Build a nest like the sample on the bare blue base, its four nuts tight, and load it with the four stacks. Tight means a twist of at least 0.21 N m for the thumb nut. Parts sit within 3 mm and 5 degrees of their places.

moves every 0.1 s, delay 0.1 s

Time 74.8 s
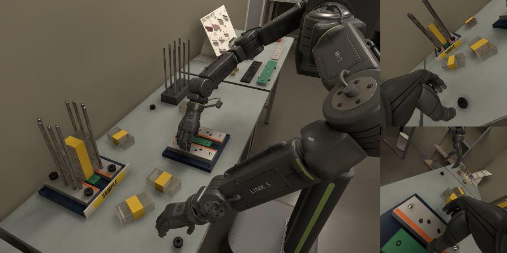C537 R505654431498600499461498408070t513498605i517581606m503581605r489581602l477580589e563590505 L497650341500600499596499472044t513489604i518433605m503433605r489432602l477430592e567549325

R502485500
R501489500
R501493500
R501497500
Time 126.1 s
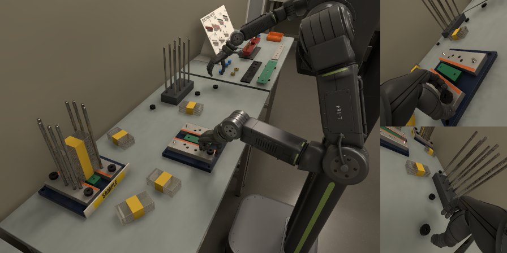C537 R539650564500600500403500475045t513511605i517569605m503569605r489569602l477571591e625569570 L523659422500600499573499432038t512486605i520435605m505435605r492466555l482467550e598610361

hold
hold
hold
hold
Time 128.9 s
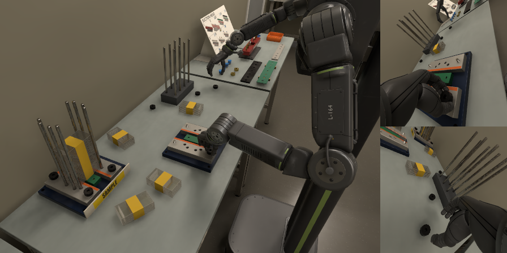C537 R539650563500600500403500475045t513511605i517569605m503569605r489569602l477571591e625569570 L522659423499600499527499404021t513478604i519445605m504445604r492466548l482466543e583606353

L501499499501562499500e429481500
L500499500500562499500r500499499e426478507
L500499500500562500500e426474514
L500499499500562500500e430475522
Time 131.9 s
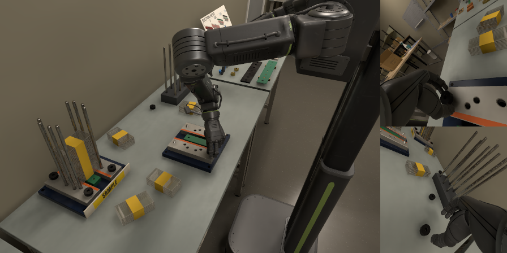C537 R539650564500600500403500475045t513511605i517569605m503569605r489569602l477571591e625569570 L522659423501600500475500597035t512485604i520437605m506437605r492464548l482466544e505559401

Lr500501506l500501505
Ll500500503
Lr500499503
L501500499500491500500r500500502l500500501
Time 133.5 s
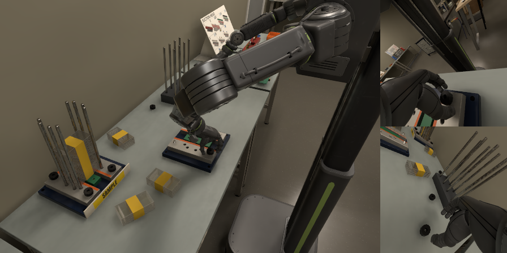C537 R539650564500600500403500475045t513511605i517569605m503569605r489569602l477571591e625569570 L522659423499600499409499459039t512487605i520435605m506435605r492466555l482467550e514563368

L501499499501439501500
L501499499501447500500
L501499500501458500500e516496479
L501499500501466501500e511497486
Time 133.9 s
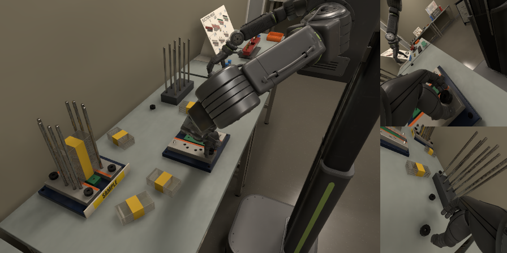C537 R539650563500600500403500475045t513511605i517569605m503569605r489569602l477571591e625569570 L522659422500600499456499410039t512486605i520435605m506435605r492466555l482467550e521561355

L501500500501470501500e507496491
L502499501501475501500e506498492
L502498501501481500500e508503492
L503499501501486499500
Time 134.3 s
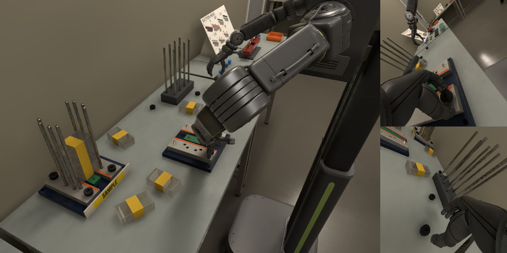C537 R539650564500600500403500475045t513511605i517569605m503569605r489569602l477571591e625569570 L522659422499600499489499401039t512486605i520435605m506435605r492466555l482467550e525560351

L502499501501488500500
L502500501501488500500e521518485
L502500501501488500500e528523482
L501499500500489500500e533527482
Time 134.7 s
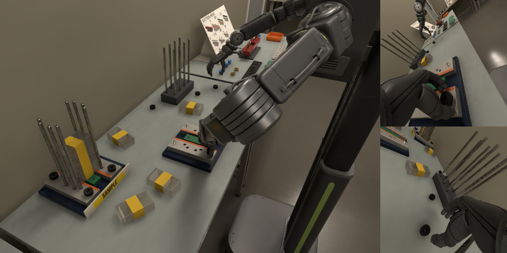C537 R539650564500600500403500475045t513511605i517569605m503569605r489569602l477571591e625569570 L523659423500600500504500400039t512486605i520435605m506435605r492466555l482467550e529564347

L500499499500489501500e536529483
L500499498500489501500e540531485
L500499499500488501500e542532488
L499499498500487501500e546534492
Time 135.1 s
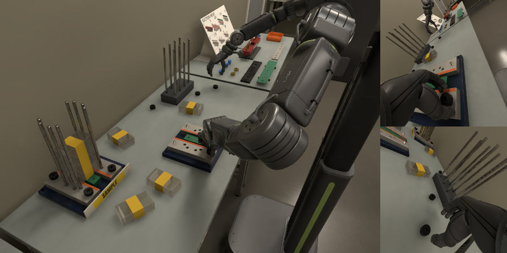C537 R539650563500600500403500475045t513511605i517569605m503569605r489569602l477571591e625569570 L523658423500600500516500401039t512486605i520435605m506435605r492466555l482467550e541573341

L499500499500482501500e563547498
L500500499500475501500e584560509
L500500497500469501500e598567524
L500500495499466501500e600563541
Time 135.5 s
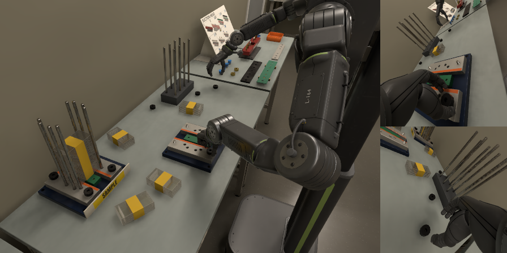C537 R539650564500600500403500475045t513511605i517569605m503569605r489569602l477571591e625569570 L522658424500600500538500407039t512486605i520435605m506435605r492466555l482467550e561588340

L501501495499466501500e593555557
L501501497499470500500e578543563
L501501499499479500500e551527548
L501500501e524513527
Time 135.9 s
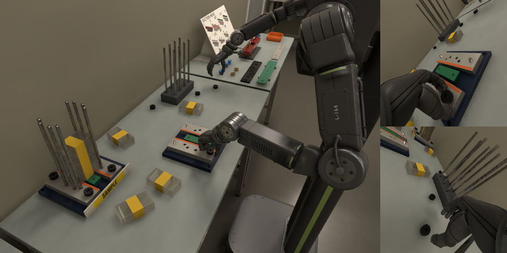C537 R539650564500600500403500475045t513511605i517569605m503569605r489569602l477571591e625569570 L523659422500600500569500428039t512486605i520435605m506435605r492466555l482467550e592607355

Le508505511
hold
hold
hold
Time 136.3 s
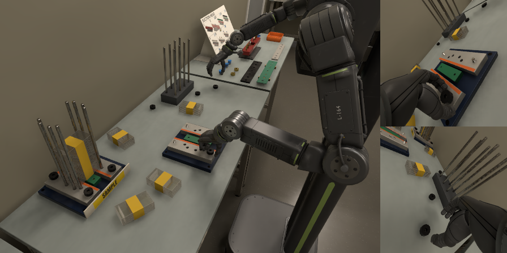C537 R539650564500600500403500475045t513511605i517569605m503569605r489569602l477571591e625569570 L523659422500600499573499432039t512486605i520435605m506435605r492466555l482467550e598610362

hold
hold
Lt500496500i500503500m500503500
Lt500495500i500505500m500505500
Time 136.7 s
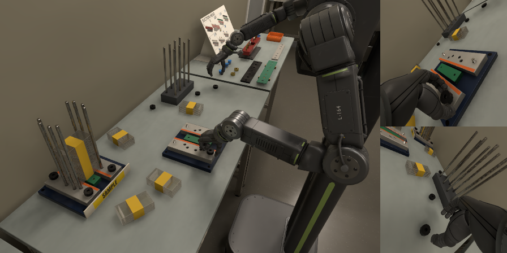C537 R539650564500600500403500475045t513511605i517569605m503569605r489569602l477571591e625569570 L523659423500600499573500432039t512486605i520435605m506435605r492466555l482467550e598610362

Lt500495500
Lt500495500i500505500m500505500
Lt500495500i500505500m500505500
Lt500495500i500505500m500505500
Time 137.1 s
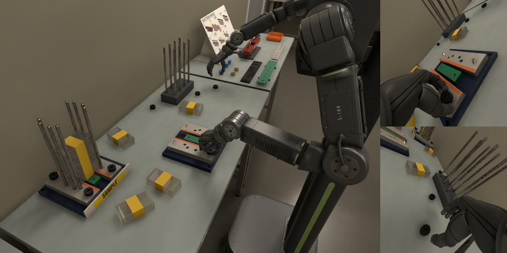C537 R539650564500600500403500475045t513511605i517569605m503569605r489569602l477571591e625569570 L523659423500600499573500432027t512480605i520441605m506441605r492466555l482467550e598610362

Lt500495500i500505500m500505500
Lt500498500i499501500m500501500
Lt501491498i499503499m499503499r500500499
Lt502484495i499506498m499506497r500500497l500500498
Lt502481493i499509497m499508496
Lt502482494m500508497
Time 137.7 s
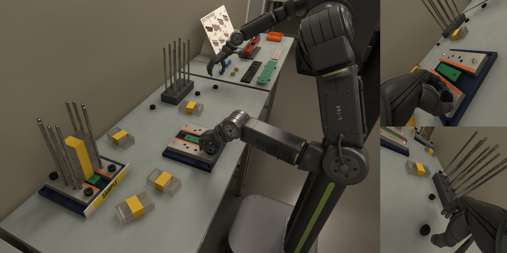C537 R539650564500600500403500475045t513511605i517569605m503569605r489569602l477571591e625569570 L523659423500600499573500432021t512478605i520444605m505444605r492466554l482467549e598610362

Lt502481494i498510497m500510497r500500498l501500498
Lr500500498
Lm500509497r500500498l501500498
hold
L500500499500502500500r500500498l500500498
L500500498500511500500e492499495
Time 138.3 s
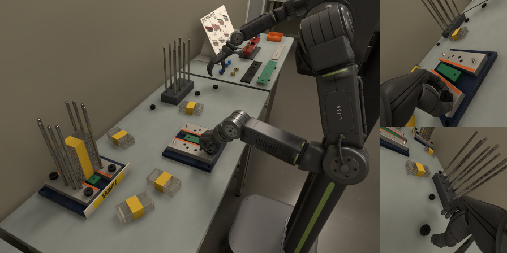C537 R539650564500600500403500475045t513511605i517569605m503569605r489569602l477571591e625569570 L523659423500600499573500432020t512477604i520445605m505444605r492466551l483467546e598610362

L500500498500523500500e484498490
L500500499500539500500t501481494r500499498l500499499e464491477
L501500500500552500500e442483466
L501500499501560500500e424474463
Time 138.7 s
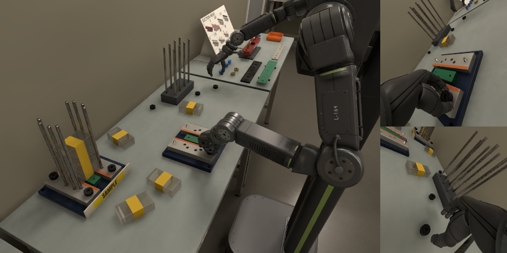C537 R539650564500600500403500475045t513511605i517569605m503569605r489569602l477571591e625569570 L523659423499600499549499413020t513478604i520445605m505445605r492466549l482467544e593609359

L500500499501562499500e422474474
L500500498500562499500
L500499499500562499500e428480502
L501499500500563499500i499508498r499499499l500499499e426477508
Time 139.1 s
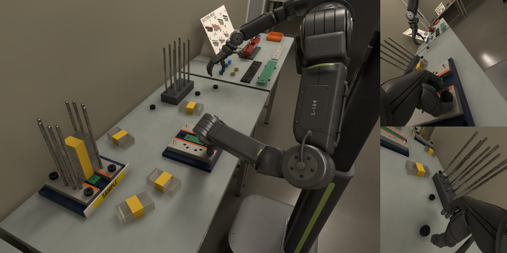C537 R539650563500600500403500475045t513511605i517569605m503569605r489569602l477571591e625569570 L522659423499600499478499402020t513478604i520445605m505445605r492466548l482466544e568602349

L500499499501563499500e426474515
L500499498500562499500e432475523
L500499499500562499500e436474529
L501499500500562500500e435467536
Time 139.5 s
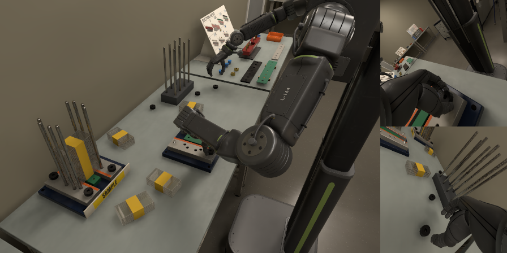C537 R539650563500600500403500475045t513511605i517569605m503569605r489569602l477571591e625569570 L522659423499600500418499443020t513478605i520445605m505446605r491465547l482465543e544594353

L501499500500563500500t499480494m500507498r500499500e434459542
L501499499500563500500e439455549
L500499499499562500500e447456554
L500498499499562500500t497480494m500505498e457460558
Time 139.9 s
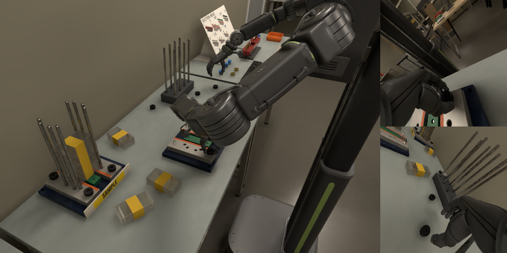C537 R539650563500600500403500475045t513511605i517569605m503569605r489569602l477571591e625569570 L522659423499600502401499514020t514478605i520445605m505446605r491464547l482465543e522581366

L500498499499562500500e465464559
L501498499499563500500e472464562
L501498499499561500500t497481494i499510497m500507497e478464564
L501498499499552501500e486469556
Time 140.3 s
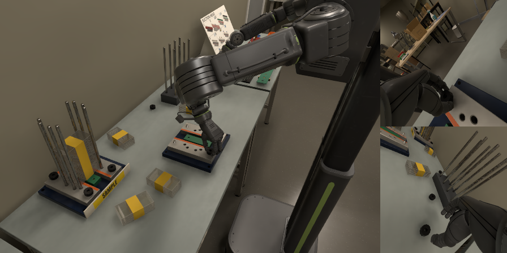C537 R539650564500600500403500475045t513511605i517569605m503569605r489569602l477571591e625569570 L522659424500600502436499577020t514477605i520444605m505445605r491464547l482465543e509568384

L500499499499539501500e492476545
L501499499499523500500e497486528
L501499499499511500500
hold
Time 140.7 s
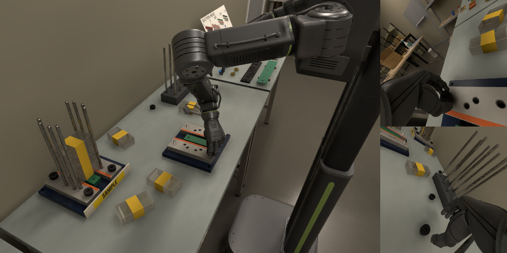C537 R539650564500600500403500475045t513511605i517569605m503569605r489569602l477571591e625569570 L522659424501600501474499597020t511477604i521445605m505444605r491464547l482465543e505559400

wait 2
Lt500487497i498506499m500507498
Lt500496499i499502499m500502499
Lt500501500i500499500m500499500
L501499499t500501500i500499500m500499500
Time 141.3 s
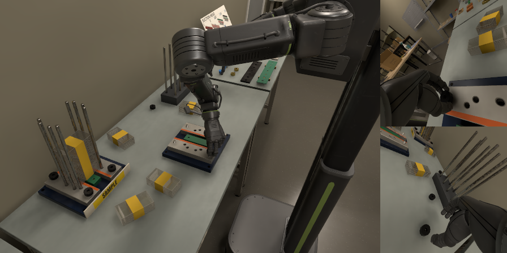C537 R539650564500600500403500475045t513511605i517569605m503569605r489569602l477571591e625568570 L522659423501600500475500597022t511478605i521444605m505443605r491464547l482465543e505559402

Lt500501500i500498500m500498500
Lt500502500i500498500m500497500
Lt500506500i500494500m500494500r500500501l500500501
Lt501507500i500493500m500494500l500501503
Li499495500r500502505l500502505
Lr500501503
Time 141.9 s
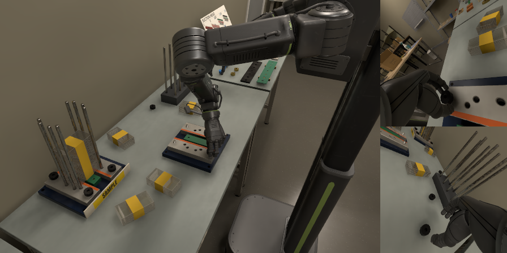C537 R539650564500600500403500475045t513511605i517569605m503569605r489569602l477571591e625569570 L522659424501600500475500597033t511484605i521438606m505437606r491464548l482466544e505559402

Lr500503504l500500503
Lr500501503l500500502
hold
hold
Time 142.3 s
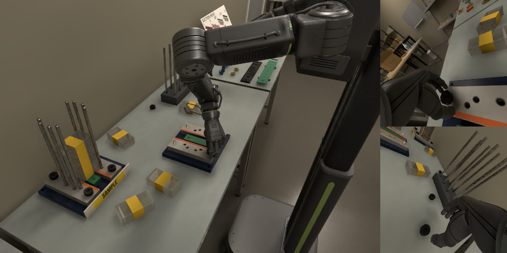C537 R539650564500600500403500475045t513511605i517569605m503569605r489569602l477571591e625569570 L522659424501600500475500597038t512486605i520436605m505436605r492467553l482467548e505559402

L501499499500498500500r500500501l501500501
L501500498500489500500r500500501
L501500498500477500500r500500501
L500501498500461500500
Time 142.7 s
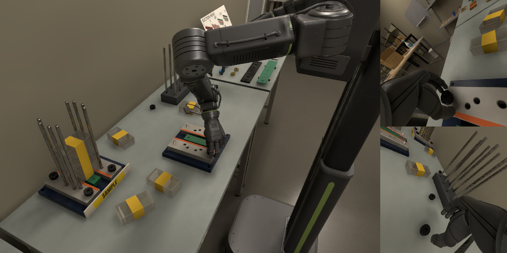C537 R539650564500600500403500475045t513511605i517569605m503569605r489569602l477571591e625569570 L523659423501600500469500595038t512486605i520436605m505436605r492467555l482467550e505559401

L500500499500449500500
L500500498501441500500
L500500498501438500500
L500499499501438500500e511508452
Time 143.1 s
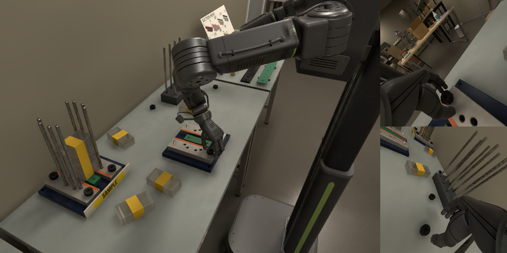C537 R539650564500600500403500475045t513511605i517569605m503569605r489569602l477571591e625569570 L522659423500600500421500561038t512486605i520436605m505436605r492467555l482467550e506561391

L500499499500438500500e514508451
L500499499500438500500e517505451
L501500499501437500500e519501452
L501500499501437500500
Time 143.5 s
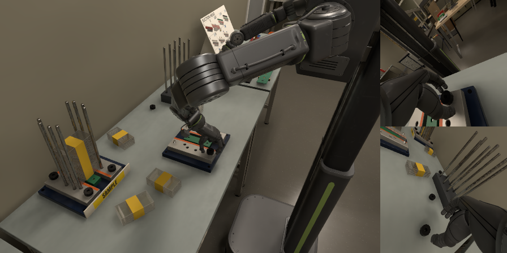C537 R539650564500600500403500475045t513511605i517569605m503569605r489569602l477571591e625569570 L522659423499600500400499491038t512486605i520436605m505436605r492467555l482467550e511563375

L501500498501438500500
L500499498501438500500
L500499498501440500500
L501498499501449500500
